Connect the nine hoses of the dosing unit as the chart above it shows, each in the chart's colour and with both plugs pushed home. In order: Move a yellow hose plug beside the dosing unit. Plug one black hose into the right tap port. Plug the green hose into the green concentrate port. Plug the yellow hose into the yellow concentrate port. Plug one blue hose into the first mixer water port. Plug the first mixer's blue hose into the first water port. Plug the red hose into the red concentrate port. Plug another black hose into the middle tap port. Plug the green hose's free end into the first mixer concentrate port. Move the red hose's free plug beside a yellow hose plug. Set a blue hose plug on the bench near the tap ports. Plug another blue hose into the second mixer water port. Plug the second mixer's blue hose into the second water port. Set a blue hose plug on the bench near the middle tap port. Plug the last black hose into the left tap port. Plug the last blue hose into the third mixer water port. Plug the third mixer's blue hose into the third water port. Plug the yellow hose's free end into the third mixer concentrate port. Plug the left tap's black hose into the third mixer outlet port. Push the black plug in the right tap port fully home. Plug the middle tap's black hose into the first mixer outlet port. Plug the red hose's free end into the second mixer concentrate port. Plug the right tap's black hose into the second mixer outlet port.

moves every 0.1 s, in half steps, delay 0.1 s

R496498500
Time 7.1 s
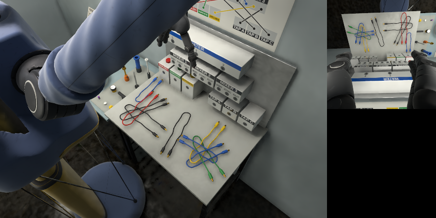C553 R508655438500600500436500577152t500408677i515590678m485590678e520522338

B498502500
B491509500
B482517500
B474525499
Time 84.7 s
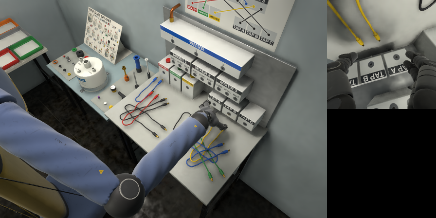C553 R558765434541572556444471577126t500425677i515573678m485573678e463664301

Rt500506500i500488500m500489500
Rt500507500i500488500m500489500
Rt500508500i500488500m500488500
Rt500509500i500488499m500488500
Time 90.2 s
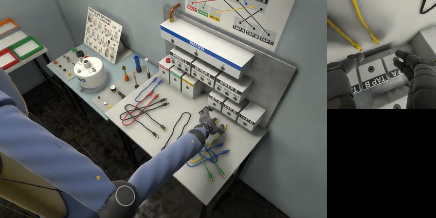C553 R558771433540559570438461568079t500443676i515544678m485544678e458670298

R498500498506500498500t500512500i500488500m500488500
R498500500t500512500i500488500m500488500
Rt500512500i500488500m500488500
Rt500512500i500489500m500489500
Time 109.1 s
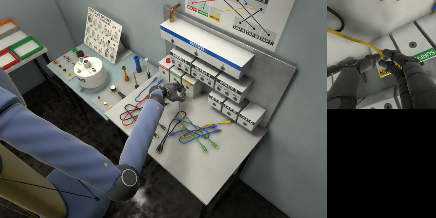C553 R516765479552565556459461583000t500487676i515512678m485502675e455691319

R500494504496504504500
R500492504496506504500t500510496i500491497
R498494504494506506500m500497499
R496496500500500500500t500507497
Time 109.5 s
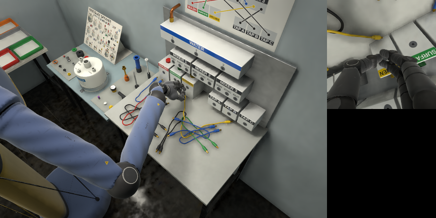C553 R516764480551568553463462585000t500492675i515504675m485503675e455691322

Rt500507497i500497499
R496500496
hold
Rt500507497i500496499
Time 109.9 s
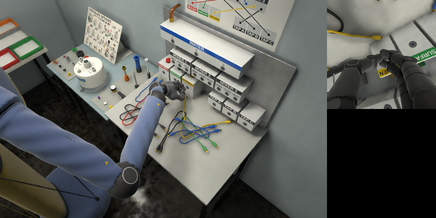C553 R516764480551567553462462584000t500492675i515505676m485504675e455691322

hold
R496494500498498500500t500501499i500502500m500502501
R494492498494494500500t500485501i500518502m500515502
R492488492490490502500t500476502i500526502m500533503
R490484488486486502500t500470502i500531502m500528502
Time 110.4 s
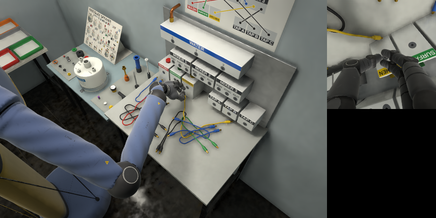C553 R515764480550569553460464584004t500485675i515513677m485511677e456691322

R488478484480482502500t500478501i500523501m500523501
R486476484476478504500m500512500
R486474482474476505500t500495500
R486474480474476505500
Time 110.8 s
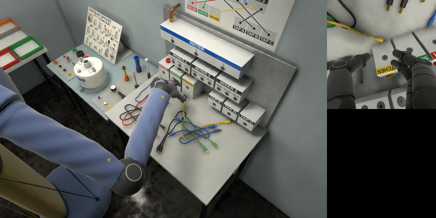C553 R513760476541577549449475582057t500459677i515539678m485539678e460685322

R484476478474474503500
R486476476474472503500
R485480474476472502500
R485484474480470502500
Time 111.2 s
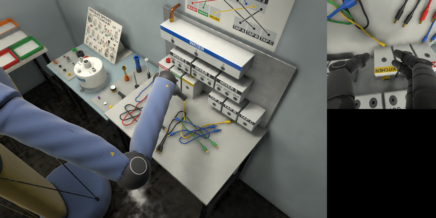C553 R510756471532585542434488574059t500458677i515540678m485540678e465679325

R487488474482468502500
R490490476486468500500
R488494476488466500500
R488494476488466500500
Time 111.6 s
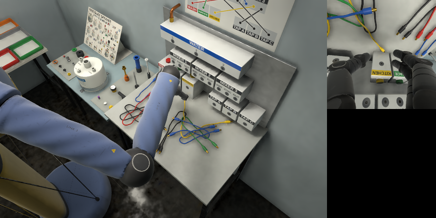C553 R508755465523589539418496558060t500458677i515540678m485540678e468673325

R490494476490466500500
R490496476492466500500
R491498474492466500500
R491498474494466500500
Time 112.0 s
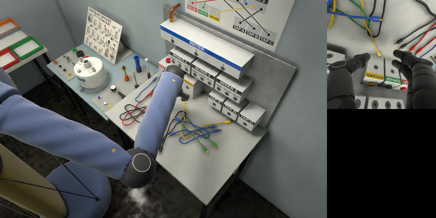C553 R506754460514592537407500536060t500458677i515540678m485540678e470669323

R492500476494466500500
R492502476494464500500
R492502476496464500500
R494502476496466502500
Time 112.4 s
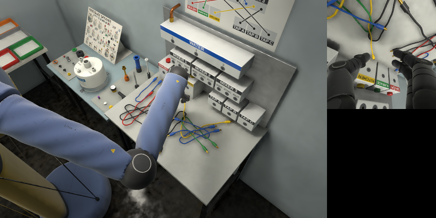C553 R505755454505593536401501510060t500458677i515540678m485540678e471665321

R493502474496466500500
R494500476496466500500
R492500476494466500500
R492502476494466500500
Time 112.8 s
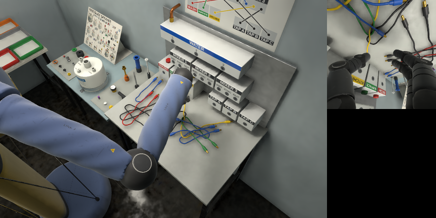C553 R504756449495594533401501485060t500458677i515540678m485540678e472663319

R494502476496464500500
R494502476496464498500
R494504476496466498500
R491504474496466498500
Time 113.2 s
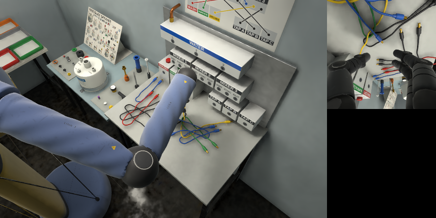C553 R502758444488595528409501460060t500458677i515540678m485540678e473660320

R492502476496466498500e510486510
R492502476496466498500e514476512
R494502476496466498500e516468512
R493502474496466498500
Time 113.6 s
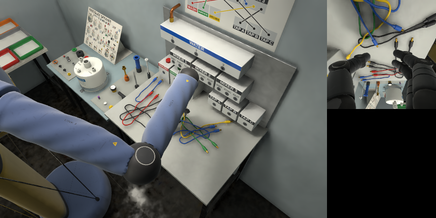C553 R501759438483596522422501438060t500458677i515540678m485540678e475657321

R493502474496464498500e512476512
R492504476496466498500e514470512
R494502476498466496500
R493502474498466496500e510476510
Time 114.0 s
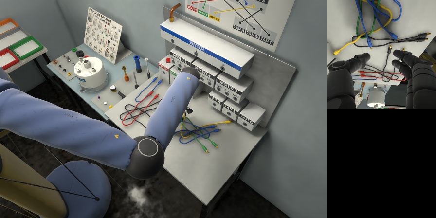C553 R500760433480597515440500420060t500458677i515540678m485540678e478651323

R493500474498466496500e512468512
R494500476496466496500
R492502476498464496500
R494502478498464496500e508484508
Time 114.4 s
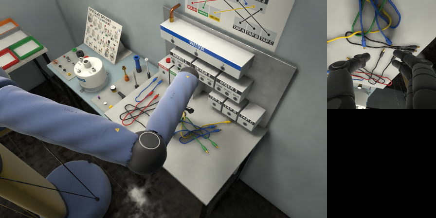C553 R500761427480598509462500407060t500458677i515540678m485540678e479645324

R493502474498466496500e512470510
R491500474498466496500
R491498474498466496500
R492500476498466496500
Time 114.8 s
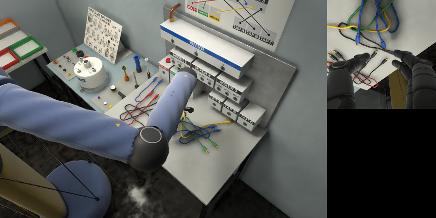C553 R499762421481598503488500401060t500458677i515540678m485540678e481640324

R492502476500466496500
R492502476500466496500
R494502476500466496500
R494500476500466496500e502490496
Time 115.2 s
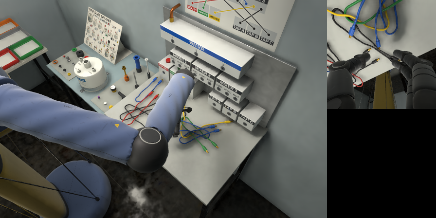C553 R498763416484599498513500401060t500458677i515540678m485540678e481639323

R493500474500466496500
R493500474500464496500
R491502474500464498500
R492502476502466498500
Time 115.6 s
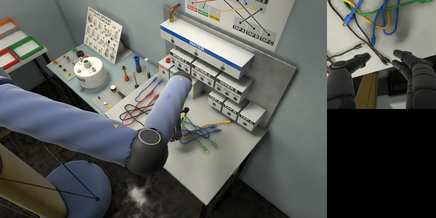C553 R497764411487599495539500408060t500458677i515540678m485540678e481637320

R492504476502466496500
R492504476502466496500
R492504476502466496500
R494502476502466496500
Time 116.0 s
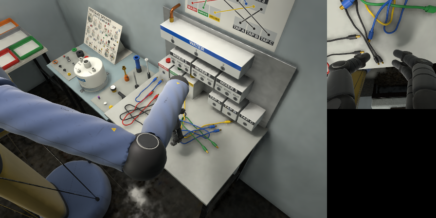C553 R496766405491599493561500421060t500458677i515540678m485540678e480636317

R491502474502466498500
R491500474502466498500
R494500478502470498500
R494500482502474498500
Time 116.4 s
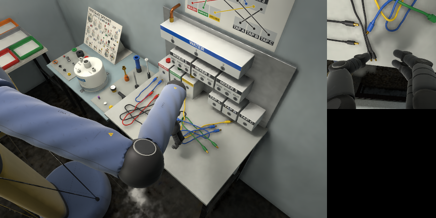C553 R495767400495600493579500438060t500458677i515540678m485540678e478634312

R494500486502480498500
R496500488502486498500
R496498494500492500500
R496498498500496500500
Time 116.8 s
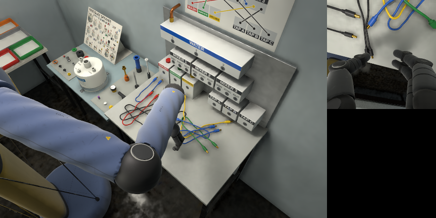C553 R495767397497600494586500450060t500458677i515540678m485540678e477634308

hold
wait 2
Rt500496501i500504501m500504501
Rt500482504i500518503m500518503
Rt500467504i500533503m500533503
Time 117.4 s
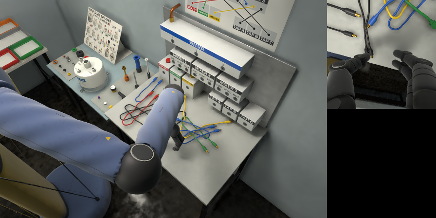C553 R495767397497600494587500450061t500458677i515541679m485541679e477634308

Rt500460500i500536500m500536500
Rt500467496i500533497m500533497
Rt500483496i500519496m500520496
Rt500491497i500511497
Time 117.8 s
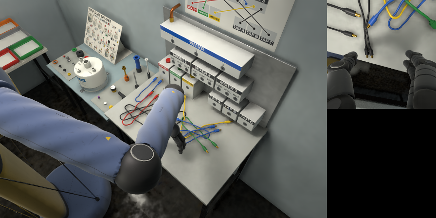C553 R495767397497600494587500450141t500417679i515580681m485580681e477634308

Rt500495499
Rt500499499i500500499m500499499
R498496502500504500500t500511500i500490500m500490500
R498496504500510500500t500513500i500488500m500488500
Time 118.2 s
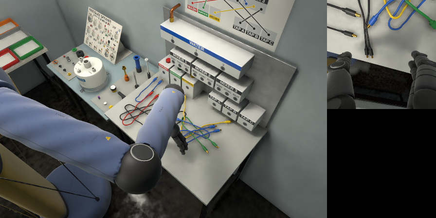C553 R495767397497600494587500450152t500407677i515590678m485589678e477634308

R496496506500516500500t500511499i500488500m500488500
R494496506500520500500t500508500i500489500m500489500e502498506
R494496508500528500500t500507500i500489500m500489500
R494496510500534500500t500506500i500489500m500489500
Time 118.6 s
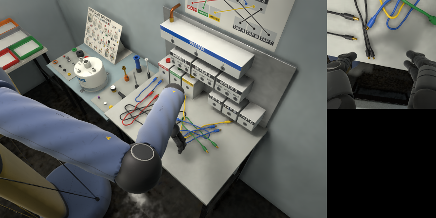C553 R494767398496600494581500441129t500422677i515575678m485574678e477634309

R494498508500536500500t500506500i500489500m500489500
R496496508500536500500t500507500i500489500m500489500
R496496510500538500500t500508500i500489500m500489500
R496494510500538500500t500508500i500489500m500488500
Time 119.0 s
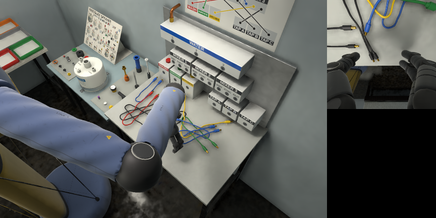C553 R494767400494600495563500423108t500430677i515561678m485561678e477634309

R496494510500538500500t500509500i500488500m500488499
R496496510500536500500t500509499i500488494m500488493
R494498510500536500500t500509499i500488489m500488487
R494496508500538500500t500509500i500487483m500488484
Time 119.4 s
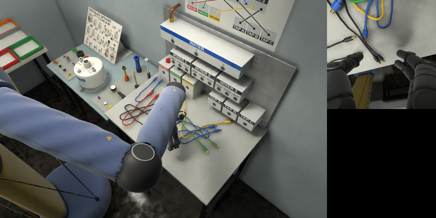C553 R493767402493600497539500408083t500441677i515547677m485546676e477636309

R494496508500538500500t500510498i500489487m500489488
R494496510500536500500t500512491i500490493m500489494
R494496510500536500500t500512486i500490498m500490498
R494496510500536500500t500512485i500494500m500495500e500500498
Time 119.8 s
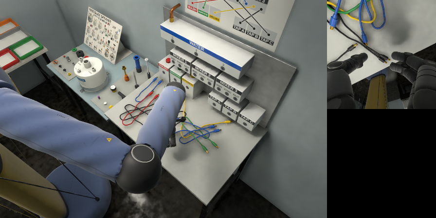C553 R493767404492600499512500401055t500454674i515532661m485531660e476637309

R494496510500538500500t500511490i500495500m500496500
R494494510500538500500t500508495
R494494508500536500500t500506499
R496494508500536498500t500505500
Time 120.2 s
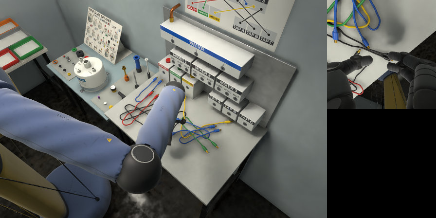C553 R492767406492600501484500401034t500468659i515525660m485524660e476637309

R496496508500538500500t500505500
R494496508500538500500
R494496510500536500500
R494496510500536500500
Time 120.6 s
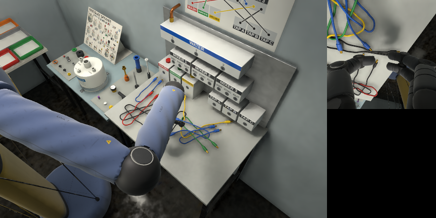C553 R492766408493600503458500409027t500474658i515524660m485524660e476639308

R494496510502538500500
R494498510502538500500
R496496510500536500500
R496496510500536500500e500500502
